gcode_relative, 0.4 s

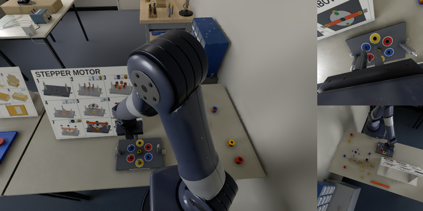R 316 254 108, 0 -1 -100, 1 -100 1, 21. Base. Head -3 53. Camera 14 150 758, 60 -4 -80, -6 -100 0

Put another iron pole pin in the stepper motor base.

G91 G1 X60.0 Y-68.5 Z9.2 A0.0 B0.0 C0.0 S27.6
